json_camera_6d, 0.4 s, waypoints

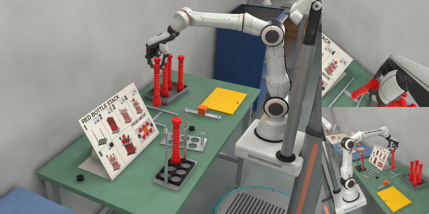R -21 -217 1872, 0 87 50, -92 -19 33, 17, tips 21 39 176, 22 93 178, 10 63 90, -14 59 81, -31 59 73. Base. Camera 1052, 0 -87 -49
{"arm": {"position": [-0.021, -0.217, 1.872], "rotation": [-0.384, 0.462, -0.799, -0.923, -0.194, 0.332], "gripper": 0.017, "thumb": [0.021, 0.039, 0.176], "index": [0.022, 0.093, 0.178], "middle": [0.010, 0.063, 0.090], "ring": [-0.014, 0.059, 0.081], "little": [-0.031, 0.059, 0.073]}, "base": [0.000, 0.000, 0.000]}

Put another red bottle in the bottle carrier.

{"arm": {"position": [-0.014, -0.166, 1.779], "rotation": [-0.373, 0.459, -0.807, -0.928, -0.184, 0.324], "gripper": 0.003, "thumb": [0.023, 0.060, 0.171], "index": [0.025, 0.072, 0.171], "middle": [0.010, 0.064, 0.089], "ring": [-0.014, 0.061, 0.079], "little": [-0.030, 0.059, 0.072]}, "base": [0.000, 0.000, 0.000]}
